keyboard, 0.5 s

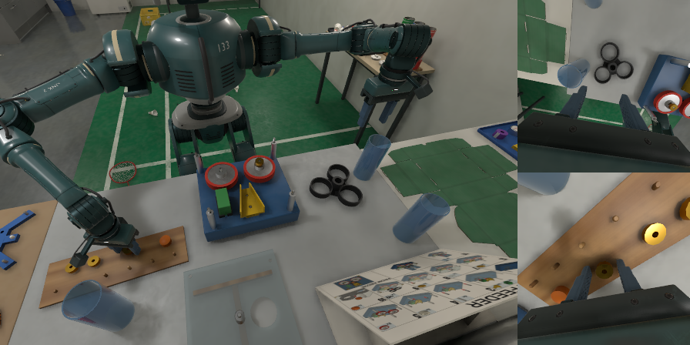R -378 668 275, 0 100 0, -100 0 9, 46. L 329 401 546, 0 100 0, -97 0 -26, 60. Base. Camera 693, 1 76 65, 100 -1 0

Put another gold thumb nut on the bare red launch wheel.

R> x7
